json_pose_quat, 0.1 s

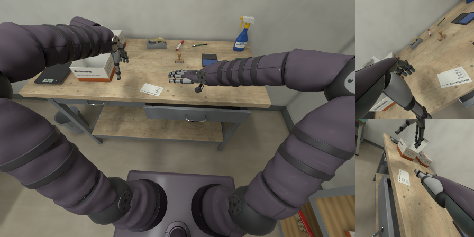R 578 -6 231, 10 16 -98, 63 75 18, 31, tips 61 118 83, 27 159 110, 4 170 116, -18 161 111, -41 133 100. L 622 313 329, 0 0 -100, -100 0 0, 114, tips 15 24 137, 21 -109 141, 4 -109 141, -13 -110 136, -28 -111 118. Camera 43 5 789, 55 3 -84, 6 -100 0
{"right": {"position": [0.578, -0.006, 0.231], "rotation": [0.019, 0.339, 0.936, 0.091], "gripper": 0.031, "thumb": [0.061, 0.118, 0.083], "index": [0.027, 0.159, 0.110], "middle": [0.004, 0.170, 0.116], "ring": [-0.018, 0.161, 0.111], "little": [-0.041, 0.133, 0.100]}, "left": {"position": [0.622, 0.313, 0.329], "rotation": [0.000, 0.707, -0.707, -0.001], "gripper": 0.114, "thumb": [0.015, 0.024, 0.137], "index": [0.021, -0.109, 0.141], "middle": [0.004, -0.109, 0.141], "ring": [-0.013, -0.110, 0.136], "little": [-0.028, -0.111, 0.118]}}

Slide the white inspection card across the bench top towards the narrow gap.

{"right": {"position": [0.598, 0.045, 0.199], "rotation": [0.024, 0.273, 0.956, 0.106], "middle": [0.004, 0.171, 0.117], "ring": [-0.019, 0.161, 0.111], "little": [-0.041, 0.136, 0.096]}}
